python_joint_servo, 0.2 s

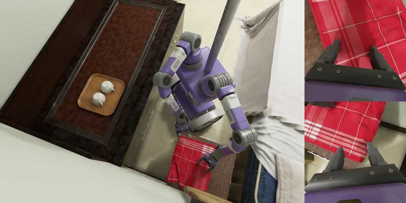R joints -23 100 20 87 14 -22 106, 310 306 64, 15 61 -77, 97 -24 0, 60. L joints 83 68 8 93 123 33 -11, 277 557 19, 64 20 -74, 29 -96 0, 80. Torso joints 5. Camera 525 489 1478, -9 -37 -93, -90 42 -8
right.servo_j([-0.403, 1.738, 0.354, 1.519, 0.246, -0.387, 1.845])
right.gripper.move(0.060)
left.servo_j([1.441, 1.194, 0.144, 1.630, 2.147, 0.582, -0.192])
left.gripper.move(0.080)
torso.move(0.005)

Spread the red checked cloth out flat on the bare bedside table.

right.servo_j([-0.243, 1.671, 0.354, 1.586, 0.104, -0.283, 1.780])
left.servo_j([1.439, 1.195, 0.142, 1.629, 2.152, 0.581, -0.195])
